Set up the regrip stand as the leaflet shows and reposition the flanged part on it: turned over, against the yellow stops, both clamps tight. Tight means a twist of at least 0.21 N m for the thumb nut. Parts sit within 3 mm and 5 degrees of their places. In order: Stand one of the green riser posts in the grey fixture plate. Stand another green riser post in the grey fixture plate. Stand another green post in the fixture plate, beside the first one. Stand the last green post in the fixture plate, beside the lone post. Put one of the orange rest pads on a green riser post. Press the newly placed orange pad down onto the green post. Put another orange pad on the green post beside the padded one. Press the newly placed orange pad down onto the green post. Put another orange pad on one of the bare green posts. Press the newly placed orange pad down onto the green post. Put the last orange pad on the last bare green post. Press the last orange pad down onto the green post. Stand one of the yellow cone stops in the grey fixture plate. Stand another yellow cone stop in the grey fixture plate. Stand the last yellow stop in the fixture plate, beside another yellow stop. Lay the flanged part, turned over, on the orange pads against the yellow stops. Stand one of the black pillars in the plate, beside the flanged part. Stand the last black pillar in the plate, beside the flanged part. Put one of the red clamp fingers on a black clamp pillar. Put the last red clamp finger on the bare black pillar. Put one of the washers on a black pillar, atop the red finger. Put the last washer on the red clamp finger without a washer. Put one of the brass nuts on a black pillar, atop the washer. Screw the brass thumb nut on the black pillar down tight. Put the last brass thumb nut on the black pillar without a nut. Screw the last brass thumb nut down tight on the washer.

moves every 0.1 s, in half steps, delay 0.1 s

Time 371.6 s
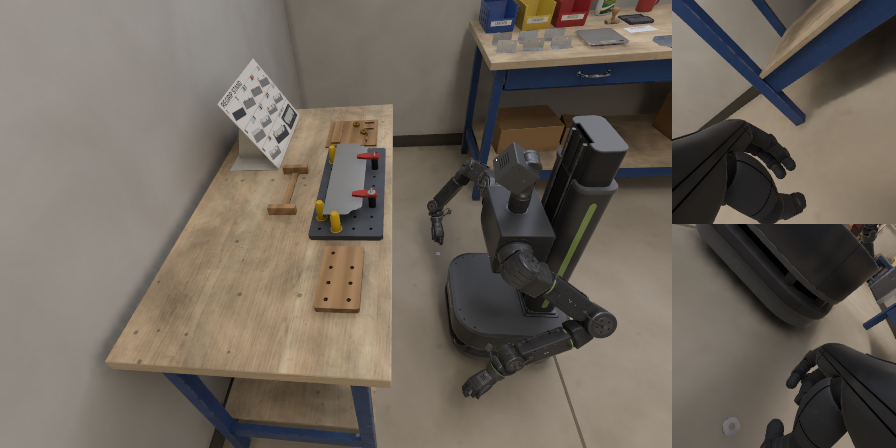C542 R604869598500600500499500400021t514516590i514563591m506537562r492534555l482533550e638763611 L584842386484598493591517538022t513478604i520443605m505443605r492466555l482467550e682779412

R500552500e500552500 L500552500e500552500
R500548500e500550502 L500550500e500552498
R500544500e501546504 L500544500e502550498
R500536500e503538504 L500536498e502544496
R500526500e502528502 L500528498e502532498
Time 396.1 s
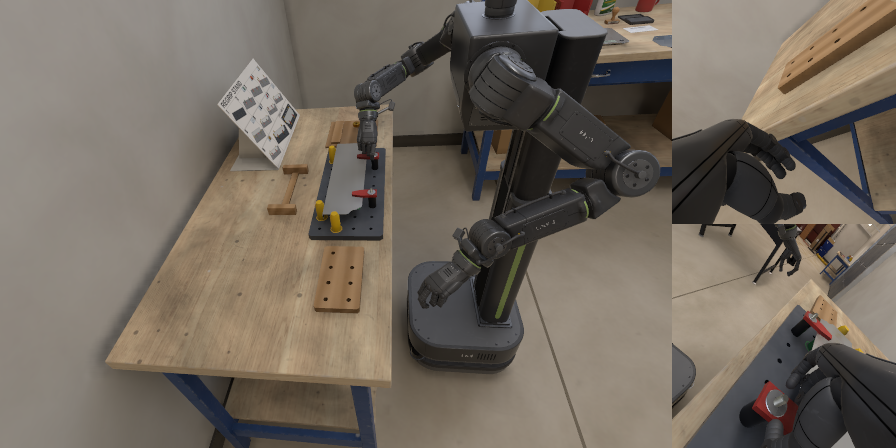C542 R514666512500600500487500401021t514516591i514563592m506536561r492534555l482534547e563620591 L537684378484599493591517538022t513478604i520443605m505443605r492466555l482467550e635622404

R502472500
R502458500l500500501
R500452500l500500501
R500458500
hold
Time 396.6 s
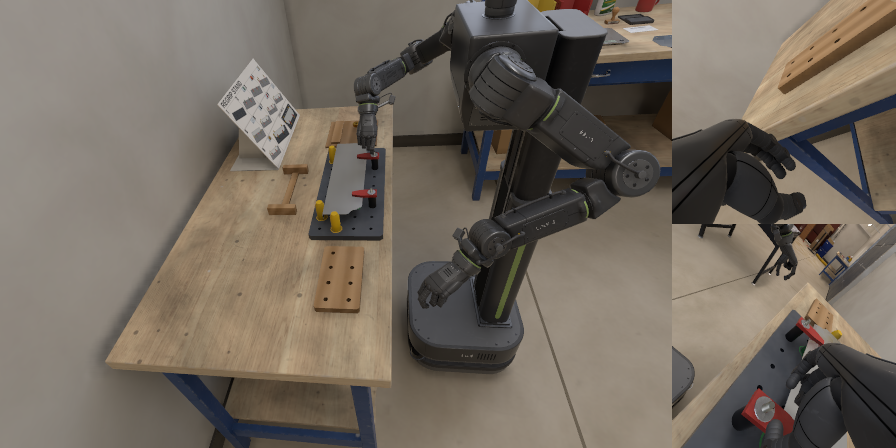C542 R514660512499600500487500401021t514516591i514563592m506536562r492534555l482533550e563619592 L537684378484599493591517538022t513478604i520443605m505443605r492466555l482467550e635622404

hold
hold
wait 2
Ri500501501m500500501
Rt500496506i500506508m499501510
Rt501487512i501516513m498509527
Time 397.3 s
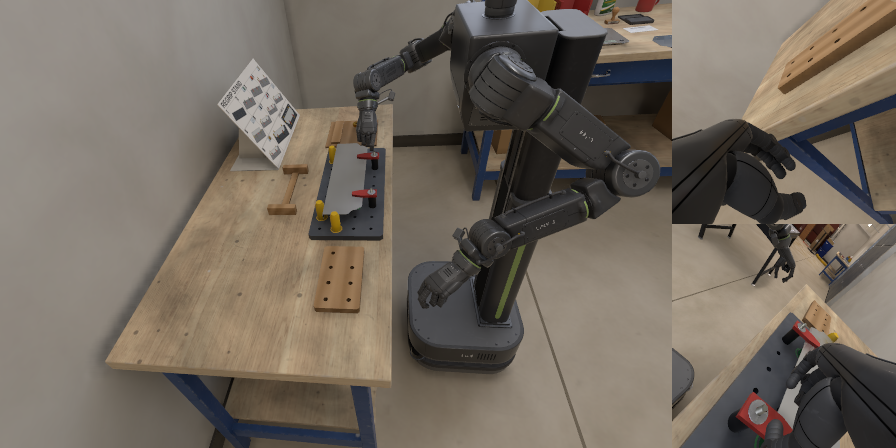C542 R514658512500600500487500401022t514515591i514564592m506536563r492534555l482533550e562618592 L537684378484599493591517538022t513478604i520443605m505443605r492466555l482467550e635622404

Rt500479512i503522510m499533539
Rt501479506i505518504m500550531
Rt499486501i505509500m501538515
Rt499494499m502522502
Rm501510500
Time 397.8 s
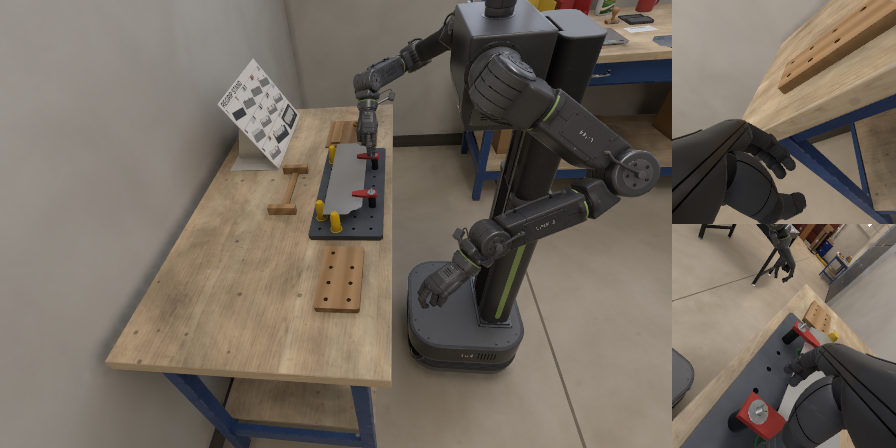C542 R514658512500600500487500401080t514490604i519589604m505582605r492534555l482533550e562618592 L537684378484599493591517538022t513478604i520443605m505443605r492466555l482467550e635622404

hold
Rm500503500
R501494510500506500500t500510501i501491501m500493500
R500484532500516500500t500516501i501486501m500488500
R498484562500528500500t500515501i500486501m500489500
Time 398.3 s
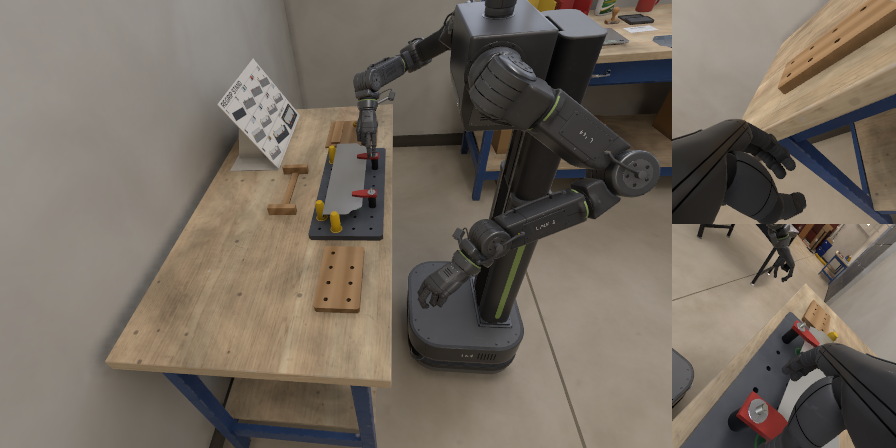C542 R514657513500600500486500401076t513495604i520583605m505585605r492534555l482533550e562617593 L537684378484599493591517538022t513478604i520443605m505443605r492466555l482467550e635622404

R496498592500542500500t499512500i500488500m500489500
R495514612500552500500i500496500m500489500
R494522622500556500500i500496500m500495500
R496524626500558500500t500502500i500497500m500495500
R495524628500558500500t501505500m500499500l500500499
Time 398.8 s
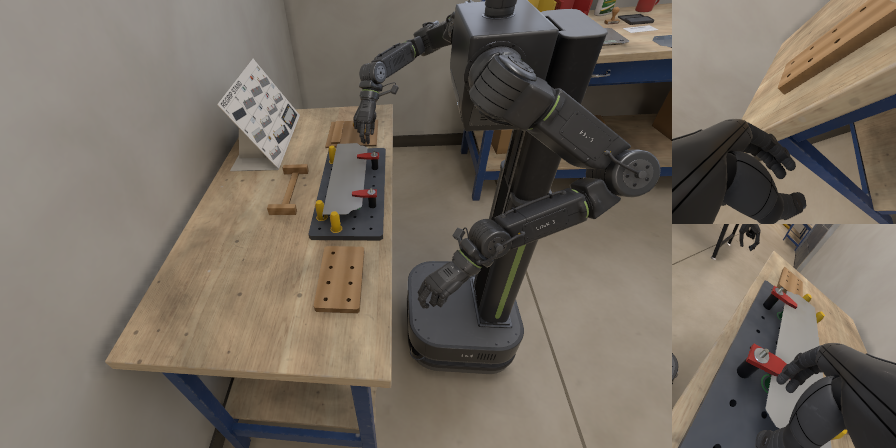C542 R513658533500600500455500411047t512510604i520570606m505570606r492534555l482533550e576607601 L537684378484598493591517538022t513478604i520443605m505443605r492466555l482467550e635622404

R495526628502558500500t500501500m500498500
R493526628502558500500m500499500
R493526628502558500500t500498500
R493524628502558500500
R494524620502556500500
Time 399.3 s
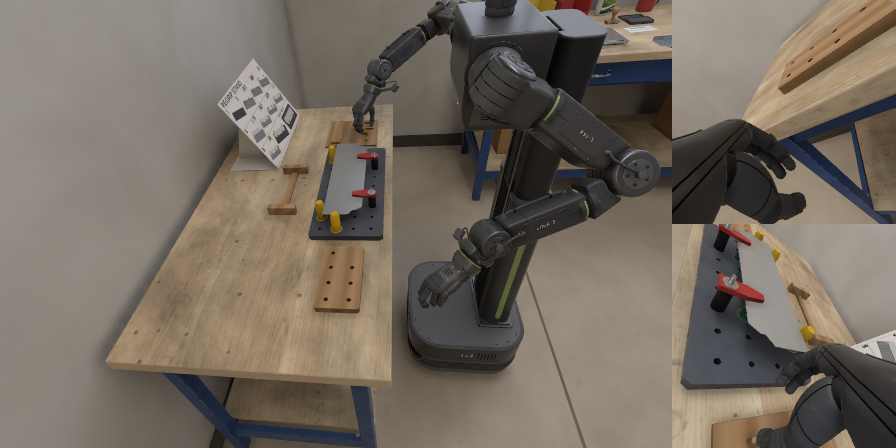C542 R512664560500600500423500436044t512511604i520567606m505568606r492534555l482533550e588592607 L537684378484598493591517538022t513478604i520443605m505443605r492466555l482467550e635622404

R495524604502550500500
R496520578502538500500
R498512546
R499504520500510500500
R499500504500504500500
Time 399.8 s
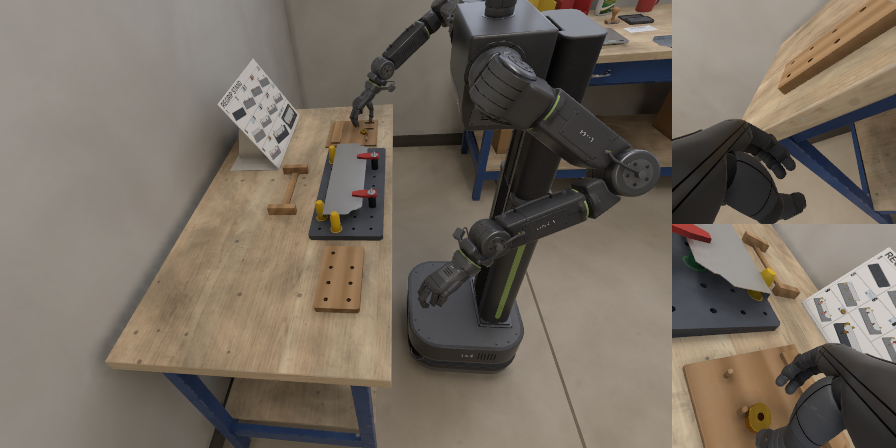C542 R511668577500600500408500460044t513511604i520567606m505568606r492534555l482533550e591586607 L537684378484598493591517538022t513478604i520443605m505443605r492466555l482467550e635622404

hold
hold
hold
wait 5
R500522498
R498546498
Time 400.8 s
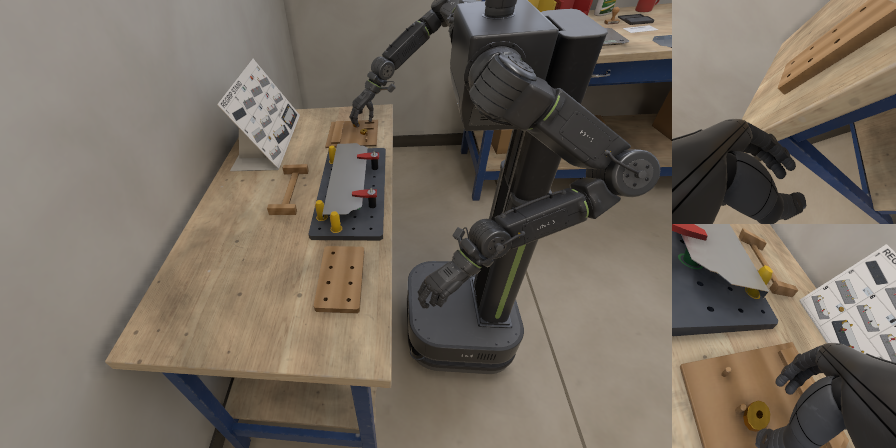C542 R511668577500600500408500461044t513511604i520567606m505568606r492534555l482533550e592586608 L537684378484598493591517538022t513478604i520443605m505443605r492466555l482467550e635622404

R498558498
R498552498
R500534498
R500518498
hold
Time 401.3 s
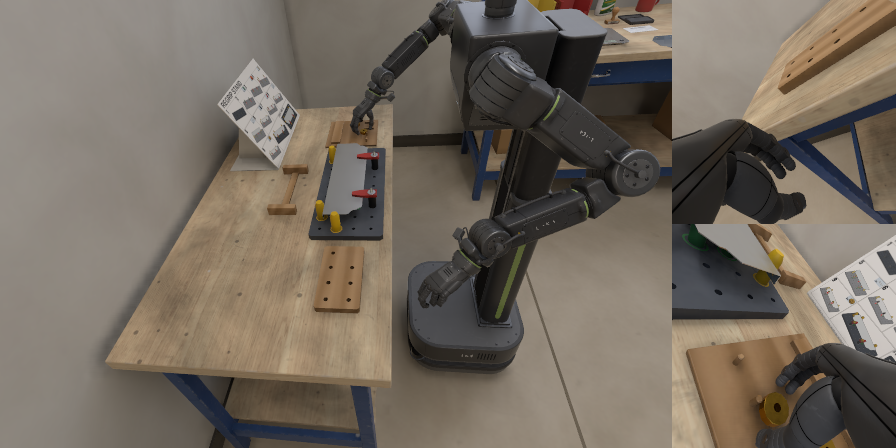C542 R510677577500600500408500461044t513511604i520567606m505568606r492534555l482533550e590593607 L537684378484598493591517538022t513478604i520443605m505443605r492466555l482467550e635622404

hold
hold
Rt500503500i500497500m500497500
Rt500505500i500495500m500494500
Ri500495500
Rt500504500i500494500m500494500
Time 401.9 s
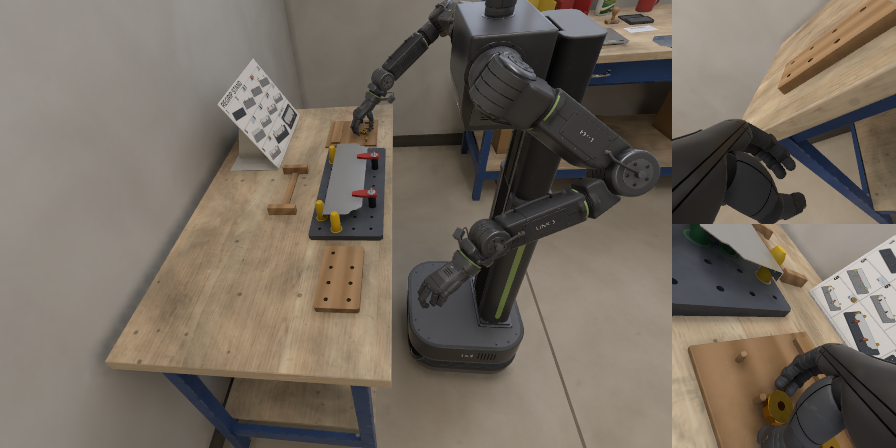C542 R510678577500600500408500461039t513513604i520565606m505565606r492534555l482533550e590593607 L537684378484598493591517538022t513478604i520443605m505443605r492466555l482467550e635622404

Rt500504500i500494500m500494500
Rt500504500i500494500m500494500
Rt500504500i500494500m500494500
Rt500504500i500494500m500494500
Rt500501500i500498500m500498500
